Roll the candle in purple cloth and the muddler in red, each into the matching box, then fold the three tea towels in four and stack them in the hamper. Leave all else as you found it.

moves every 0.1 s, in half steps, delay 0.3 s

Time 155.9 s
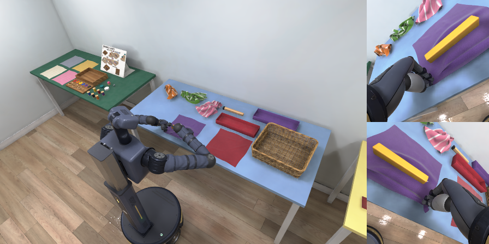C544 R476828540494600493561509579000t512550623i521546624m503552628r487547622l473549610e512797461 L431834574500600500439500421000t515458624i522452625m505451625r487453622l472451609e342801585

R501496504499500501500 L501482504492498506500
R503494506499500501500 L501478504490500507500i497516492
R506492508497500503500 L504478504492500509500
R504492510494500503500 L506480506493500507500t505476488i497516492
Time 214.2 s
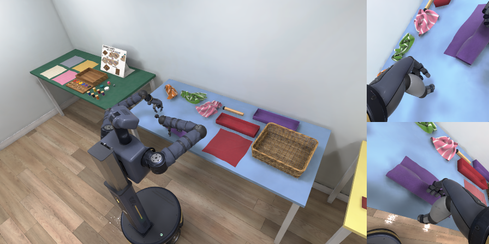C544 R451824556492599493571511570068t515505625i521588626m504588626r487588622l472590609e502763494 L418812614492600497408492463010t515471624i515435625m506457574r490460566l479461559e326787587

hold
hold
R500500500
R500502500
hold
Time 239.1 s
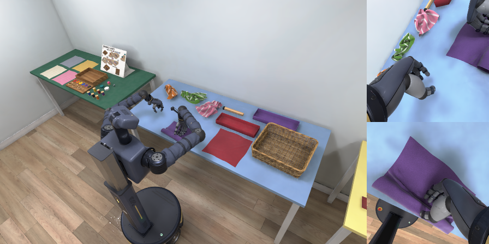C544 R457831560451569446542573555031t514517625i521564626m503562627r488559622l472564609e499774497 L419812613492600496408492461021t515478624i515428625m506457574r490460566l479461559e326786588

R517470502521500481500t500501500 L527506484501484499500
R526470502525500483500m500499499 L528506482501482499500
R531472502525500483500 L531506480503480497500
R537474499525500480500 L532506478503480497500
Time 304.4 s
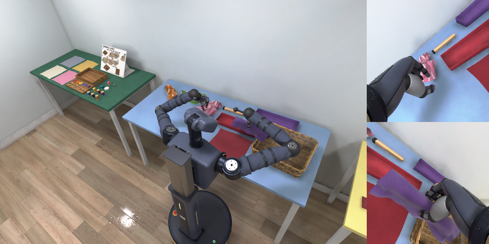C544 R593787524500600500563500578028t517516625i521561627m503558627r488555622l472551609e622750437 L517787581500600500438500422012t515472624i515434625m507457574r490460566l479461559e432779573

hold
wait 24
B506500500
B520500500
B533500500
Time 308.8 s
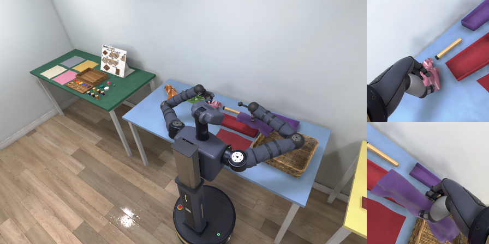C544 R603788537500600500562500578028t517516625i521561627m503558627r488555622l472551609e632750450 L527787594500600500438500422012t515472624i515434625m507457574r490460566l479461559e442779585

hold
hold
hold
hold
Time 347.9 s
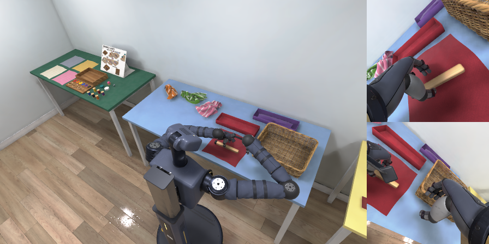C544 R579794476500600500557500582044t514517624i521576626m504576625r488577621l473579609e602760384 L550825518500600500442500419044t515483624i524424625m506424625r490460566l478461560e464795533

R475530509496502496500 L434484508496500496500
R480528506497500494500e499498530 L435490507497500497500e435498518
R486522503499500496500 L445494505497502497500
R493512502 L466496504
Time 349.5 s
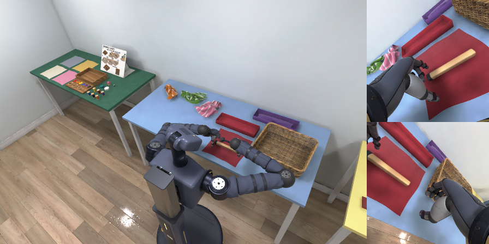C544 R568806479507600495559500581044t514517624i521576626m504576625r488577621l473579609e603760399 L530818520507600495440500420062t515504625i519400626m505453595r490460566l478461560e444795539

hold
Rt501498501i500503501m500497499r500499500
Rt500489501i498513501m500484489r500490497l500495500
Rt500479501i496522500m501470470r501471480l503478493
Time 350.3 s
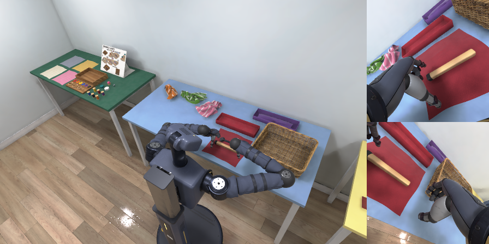C544 R568806479507600495559500581053t515506626i519591627m505557611r488562615l474570608e603760399 L530818520507600495440500420072t515512623i515394624m506456574r490460566l478461560e444795539

Rm500499496r500500498l500500496
Rt501506501i500497501m500500498r500501495l500500498 Lt500498501i500502501
R494506503499500499500t501515501i500488501 L493502499499500499500t500490502i500510502
R489512506t500515501r500500497 L483506498t500489501i500511501
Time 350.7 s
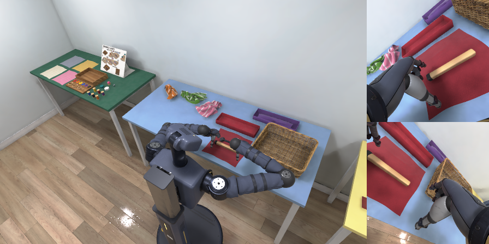C544 R568806479507600495559500581071t515488623i515604624m506544576r490540571l478539562e603760399 L530818520507600495440500420072t515512623i515394624m506456574r490460566l478461560e444795539

R483522509497500497500t500512500i500488500 L470510496497500497500t500487500i500513500
R479530513496500496500t500513500i500488500 L462512494497498497500i500511500
R476538513496500496500t500513500i500487500 L457518492496498496500i500513500
R476542513496500496500t500506500i500489500 L459522494496500496500t500496498i500513500
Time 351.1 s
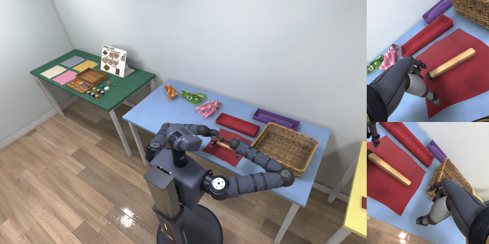C544 R567807480507600495559500581053t515501624i515594625m506544574r490541566l478539560e603761401 L529819520507600495440500420060t515505624i515404626m506456574r490460566l478461560e442796540

R478548512496500496500t500503500i500495500 L463524495496500496500t500488500i500505500
R482550510497500494500t500502500i500497500 L469526495497500494500t500492500
R487552504497500494500e495522531 L479528496496500496500t500491500i501509499m500500499l501500499
R492550503497500497500t500504499i500494499r500500499l501501499e495518523 L489530497496500496500t499500500i500502500m501500500l501500500
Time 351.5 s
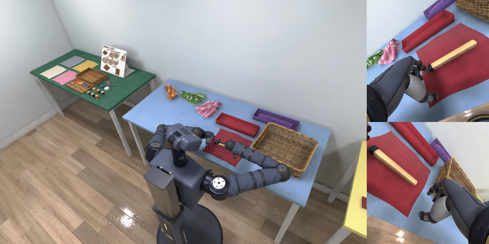C544 R563815482510599491559501581032t515515624i515579625m506544574r490540566l478539560e602764410 L520823519510599492441499419042t516495624i515420625m506456574r490460566l478461560e432799539

R496546501499500499500t500501500i500499500 L496528499t500497500i500501500m500500501e480510495
R500540500 L499528499t500489499i500509499m500500499l500499500
R501532499 L500522500t500499500i500499500m499500500
R500526497 L500518500t500501500
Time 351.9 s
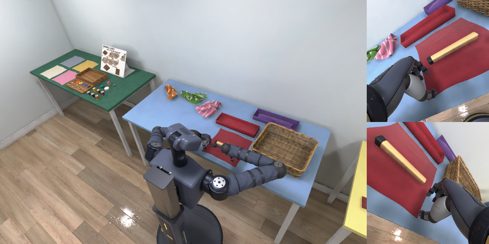C544 R560826484513598489559501581027t515517624i515575625m506544574r490540566l478539560e601768417 L515828518514598489441499419029t515485624i516426625m506456574r490460566l479461559e424802538

R499514499r500500501 L500510500m500500501
Ll500501500
hold
hold
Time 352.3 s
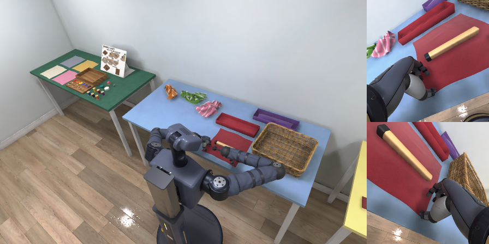C544 R560833484514598489559501581028t515517624i515576625m506544574r490540566l479539559e600772418 L515833518514598489441499419026t515482624i516426625m506456574r490460566l479460559e422804537

R500500500
R500504500 L500504500
R501506499
R500506497i500501500 L500506500
hold
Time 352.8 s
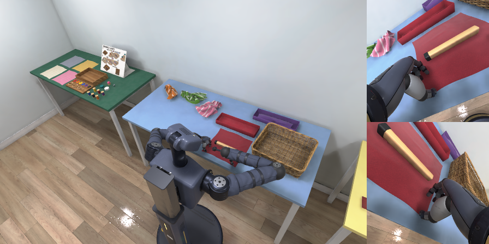C544 R560834484514598489559501581028t515517624i515576625m506544574r490540566l479540559e600772418 L515834518514598489441499419028t515483624i515424625m506456574r490460566l479461559e422804537

R501508499 L501508499i499500500
hold
Lt500499501
hold
L500510500
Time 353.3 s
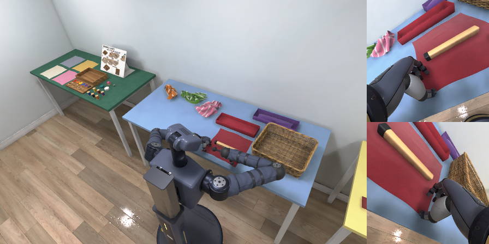C544 R560834484514598490559500581028t515517624i515576625m506544574r490540566l479540559e600773418 L515834518514598489441500419028t515483624i515424625m506456574r490460566l479461559e422804536

hold
Rt500505500i500496500 Lt500495500i500505500
L501508501
R501510499 Lt500495500
Rt500505500i500495500 L501510501t500494499i500505500
Rt501505500
Rt501505500i500495500 Lt500494500i500505500
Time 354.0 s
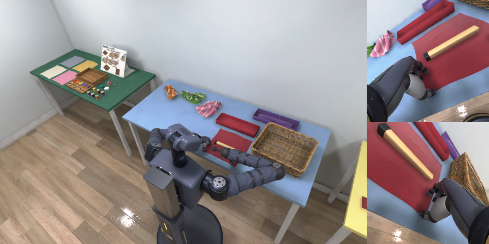C544 R560834484514598490559500581025t514519624i515575625m506544574r490540566l479540559e600773418 L515834518514598489441499419025t515481625i515426625m506456574r490460566l479461559e422804536

R501508499t501505500i500494500 Lt500496500i500505500
Rt501506500 L500512500t500496500i500505500
Rt501505500i501493500 Lt500495500i500505500
R501510499t501505500i501493500 Li500505500
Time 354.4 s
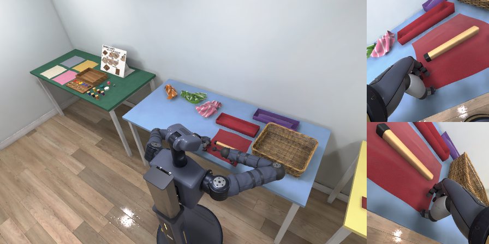C544 R559834484514598490559500581022t514522625i514574626m506544574r490540566l479540559e600773418 L515834518514598489441500419018t515476624i515430625m506456574r490460566l479461559e422804536

Rt501506500i501493500 L500510500t500495500i500506500
Rt501506499i501492499 Lt500494500i500506500
Rt500506499i501491499 Lt500494500i501506500
Rt500505500i501491499 Lt500494500i501506500
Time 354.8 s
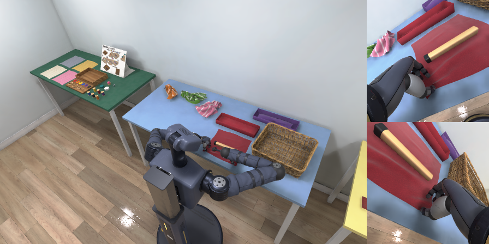C544 R560834484514598490559500581015t515527625i515569626m506544574r490540566l479540559e600773418 L515834518514598489441500419013t515474625i515436626m506456574r490460566l479461559e422804536

Lt500493500i501506500
R500510497t500503500i501492499 Lt500492499i501506500
Rt500505500i501492500 L501512504t500491499i501506499
Lt500491499i501507498
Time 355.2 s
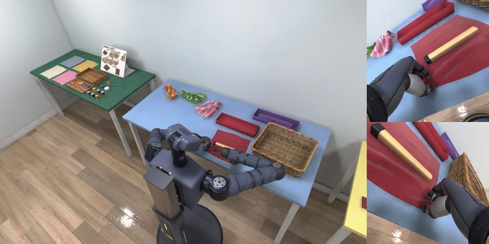C544 R560834484514598490559499581006t515534624i515564626m506544574r490540566l479540559e600773418 L515834517514598489441499419006t515471625i516443626m506456574r490460566l479461559e422804536

Rt500505500i501492499 Lt499493499i500506498
Rt500505500i501490499 L500510503t499493499i500503499
Rt500505500
Rt500506500i501493499 Lt499497499
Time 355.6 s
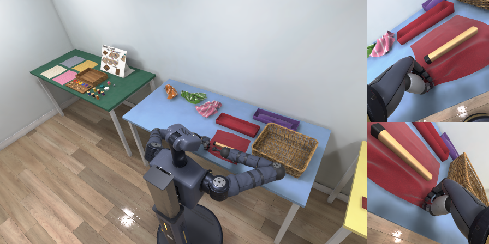C544 R560834484514598490559499581000t515538625i515559627m506544574r490540566l479540559e600773418 L515834517514598489441499419000t516464625i517450625m506456574r490460566l479461559e422804536

Ri501492498
Rt500504499i501495499
Rt500508497i502488496m500500499r500500499 Lt499492498
Rt501513495i503483494m500500497r500500497l500500497 Lt500488497i501506498m500500497r500500498l500499498
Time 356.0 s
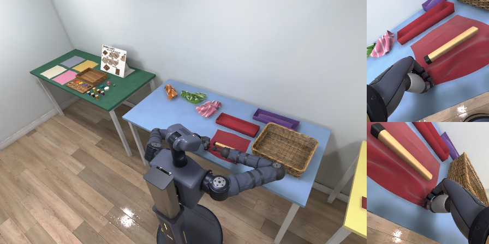C544 R560834484514598490559500581000t515542625i516556627m506544574r490540566l479540559e600773418 L515834517514598489441499419000t516464625i517450625m506456574r490460566l479461559e422804536

Rt501515495i503482494 Lt500485495i502509496r500500497l501500497
Rm500500497r500500497 Li502510496m500500497r500500497l501499497
Rm500500497r500500497l501501498 Lm500500497r500500497l501499497
Rm500500497l501501498 Lm500500497r500500497
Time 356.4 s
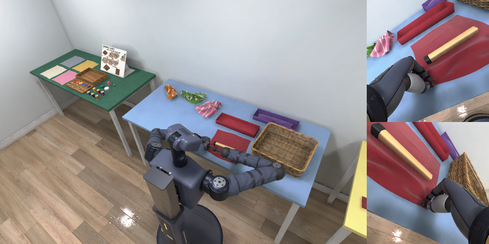C544 R560834484514598490559500581000t515542625i516555627m506544572r490540564l479540558e600773418 L515834517514598489441499419000t516462625i517449625m506456573r490460564l478461558e422804536

Rm500500497r500500497l500501498 Lm500500497r500500497l500500498
Rm500500497l500500498 Lm500500497r500500497l500500498
Rm500500497r500501497l500500498 Lm500500497l500500498
Rm500500497l500501498 Lm500500497r500499498l500499498
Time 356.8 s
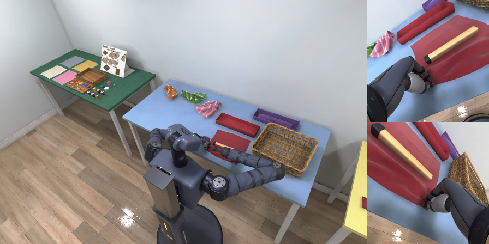C544 R560834484514598490559500581000t515542625i516555626m506544569r490540561l479541555e600773418 L515834518514598489441500419000t516462625i517449625m506456569r490460561l479460555e422804536

Rm500500497r500501498l500501498 Lm500500497
Rm500501498r500501498 Lr500499498l500499499
Lm500499498r499499499l500499499
Rm500501499r500501499
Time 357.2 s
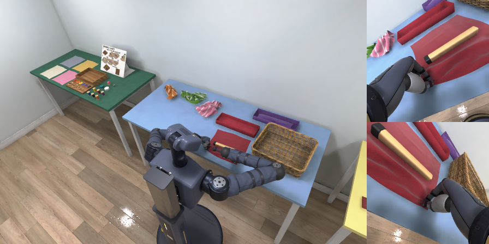C544 R560834484514598489559500581000t515542625i516555626m506544565r490541558l478541552e600773418 L515834518514598489441500419000t516461624i517449625m506456565r490459558l479459552e422804536

Rr499501499 Lr499499499
R501506499 L501504501r500498499
R503500500 L503498503
R503492503 L503490503
R504484504 L503482503t500491497i501508497
R501480504t501513496i503486495 L501478501t500494498i500505498
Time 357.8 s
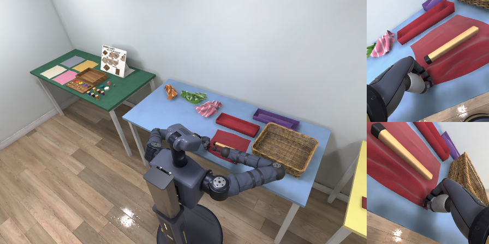C544 R560834484514598489559501581000t515542625i516555626m506545563r490542556l478542551e600773418 L515834518514598489441499419000t516460624i517449625m506455563r490457556l478458551e422804536

R503480506t501509497i502489497m500500501 L501478501t501496499i500504499m500500502r500501501l501501501
R503482506t500509497m500499503r500500502l501499501 L503482503t501494499i501506498r500501502l501501502
R503484503l501499502 L503486503t501493498i501508497
R501490501m500499503r500499503 L501490501t501491497i501509497l500499500
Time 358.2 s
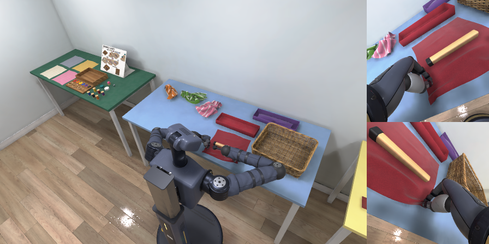C544 R560831485514598489559501581000t515541626i517553626m506545563r489542556l478542551e600771418 L516831518514598489441499419000t514459624i517449625m506455563r490457556l478458551e423803537

Rl500500502 Lt502490497i502510497m500500499r500500499l500499499
Lt502489497i502511496r500499498
Rm500500501 Lt502489496i502512495l500500499
Lm500500499
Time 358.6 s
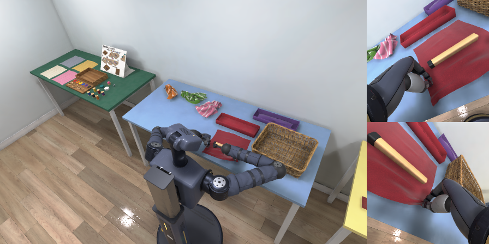C544 R561828485514598489559501581000t515540626i517553626m506544566r490542559l479541553e600770418 L516828519514598489441499419000t514459624i517448626m506455565r490458558l478459552e424802538

Li502511496
L497502497501500501500t501493497i501507497m500500501r500500501l500500501
L494504492503500506500t501508500i499492501m500501505r500502503l500500503
L494508486506500508500t501523501i499477501m500499507r500503508l501502506
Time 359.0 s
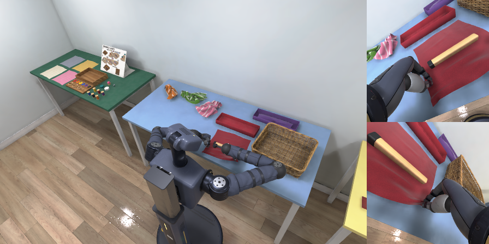C544 R561828485514598489559501581000t515540626i517553626m506544567r490541560l478541554e600770418 L516828519514598489441499419000t514459624i517449625m506455563r490457556l478458551e424802538

L494512483506500511500t501526501i499475500m500501509r500501505l501502506
L494516489504500510500t500519500i499480499r500500503
L497518494r500500502l500501503
L497520497
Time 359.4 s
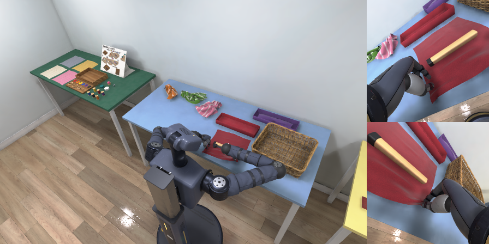C544 R561828485514598489559501581000t515540626i517553626m506544567r490541560l478541554e600770418 L515829517510599492441499419013t515473625i516435627m506455569r490460562l478460556e426802538

L499518499r500500502
L500512500r500500502
hold
hold
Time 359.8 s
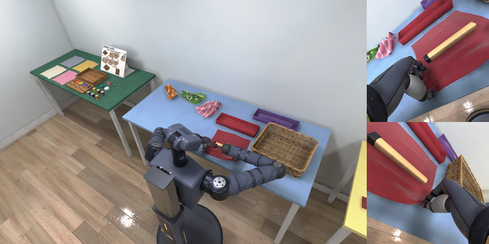C544 R561828485514598489559501581000t515540626i517553626m506544567r490541560l478541554e600770418 L514833516506600493441498419032t515486624i515421625m506457574r490459564l478461559e428804537

hold
L500502500
L500504500
L500506500
L500508500
hold
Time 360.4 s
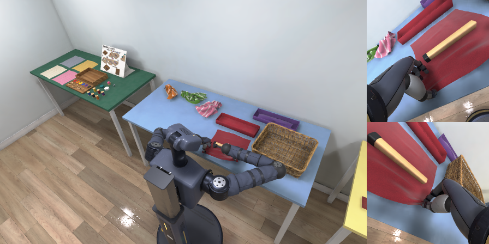C544 R561828485514598489559501581000t515540626i517553626m506544567r490541560l478541554e600770418 L514834516507600493441499419032t515486624i515421625m506457574r490459566l478461560e427804537

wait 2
Lt500495500i500505500
L499508499
Lt500495500
Lt500495500i500505500
hold
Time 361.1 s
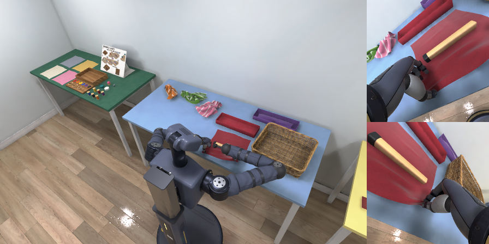C544 R561828485514598489559501581000t515540626i517553626m506544567r490541560l478541554e600770418 L514834516507600494441499419031t515485624i515421625m506457574r490459566l478461560e427805537

Lt500496500i500504500
Lt500496500i500504500
Lt500496500i500504500
Lt500496500i500504500
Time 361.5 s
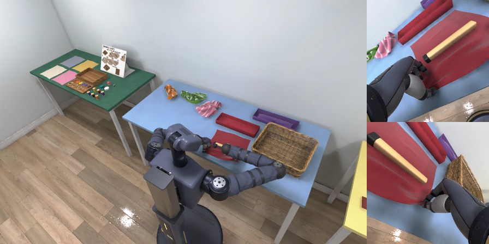C544 R561828485514598489559501581000t515540626i517553626m506544567r490541560l478541554e600770418 L514834516507600494441499419024t515480624i515425625m506457574r490459566l478461560e427805537

Lt500495500i500505500
Lt500495500
Lt500495500i500505500
Lt500495500i500505500
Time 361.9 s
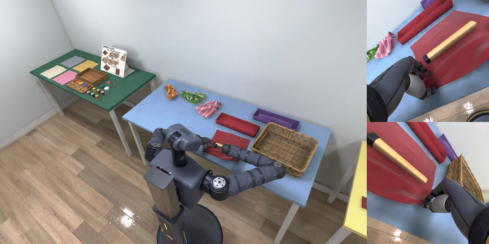C544 R561828485514598489559501581000t515540626i517553626m506544567r490541560l478541554e600770418 L514834516507600494441499419020t515477625i515428625m506457574r490459566l478461560e427805537

Lt500495500i500505500
Lt500495500i501505500
Lt500495500i501506500
Lt500495500i501506500
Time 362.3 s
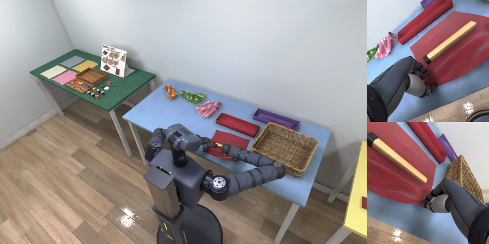C544 R561828485514598489559501581000t515540626i517553626m506544567r490541560l478541554e600770418 L514834516507600494441499419013t515472625i515431625m506457574r490459566l478461560e427805537

Lt500495500i500506500
Lt500495500i500506500
Lt500495500i501506500
L499508499t500495500i501506500
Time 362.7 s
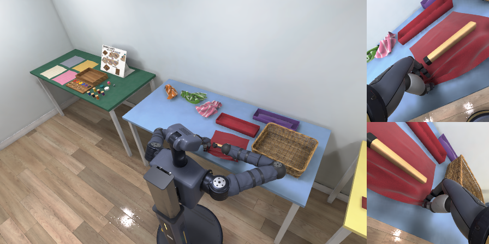C544 R561828485514598489559501581000t515540626i517553626m506544567r490541560l478541554e600770418 L514834516507600494441499419004t515466625i516436626m506457574r490459566l478461560e427805537

Lt500494500i501507500
Lt500493499i501507499
Li500504499
Lt500495498i501508498
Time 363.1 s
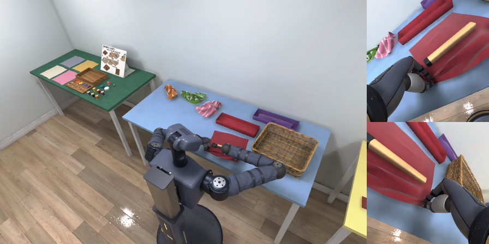C544 R561828485514598489559501581000t515540626i517553626m506544567r490541560l478541554e600770418 L514834516507600494441499419000t515460625i516442626m506457574r490459566l478461560e427805537

Lt501491496i502512496m500500498r500500498l501500498
Lt501487495i503516495m500500497r500500497
Lt501486495m500500497l501500497
Lm500500497r500500497
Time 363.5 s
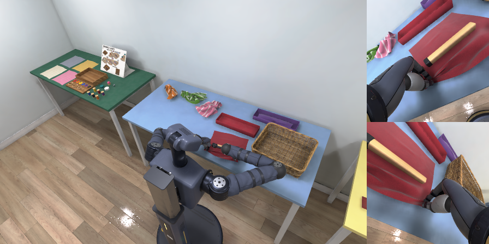C544 R561828485514598489559501581000t515540626i517553626m506544567r490541560l478541554e600770418 L515834516507600494441499419000t515459625i516444627m506457574r490459566l478461560e427805537

Lm500500497r500500497l501500497
Lm500500497r500500497
R501500501 L500506500m500500497r500500497l500500498
R501498504499500501500 L499498501497500500500m500500497r500500497l500500498
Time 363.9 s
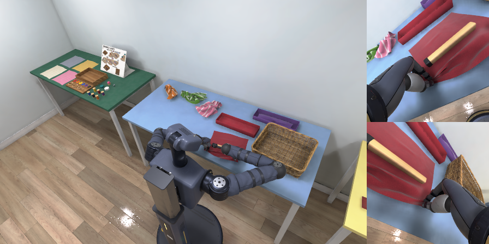C544 R561828485514598489559501581000t515540626i517553626m506544567r490541560l478541554e600770418 L514834516507600494441499419000t516460625i517446626m506457570r490460563l479461557e427805537

R501496504497500503500 L499490504494500497500m500500497l500499498
R501494504497500503500 L500480506493500496500m500500497r499499498
R503492506496500501500 L500476506493502496500m500499498l500499499
R503492506 L499476504493502496500l500499499
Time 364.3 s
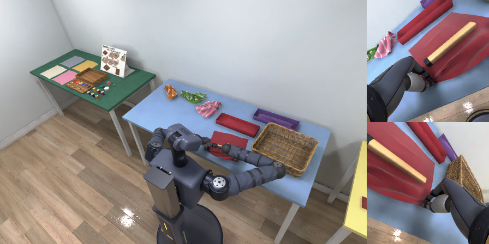C544 R561828486513598488559501581000t515540626i517553626m506544567r490541560l478541554e600769418 L514834516507600493441498419000t516460625i517446626m506456566r491460559l479461554e427804537

R501494504499500501500 L499480504493500496500m500499499r500499499
Ll500499499
R500500500499500501500 Lr500499499
Lr500499499
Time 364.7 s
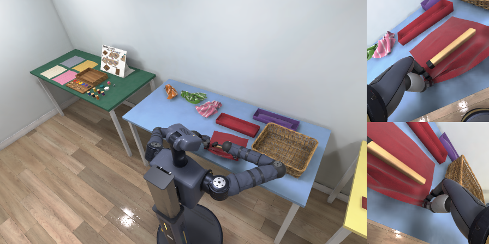C544 R562826487512598486559504581000t515540626i517553626m506544567r490541560l478541554e600768418 L514830517509599487440496420000t516460625i517446626m506456563r490459557l479460552e425803537

Lr500499499
R500500500 L501498501
R503494506499500501500 L504494504497500503500
R509488511497500503500 L506488508496500504500
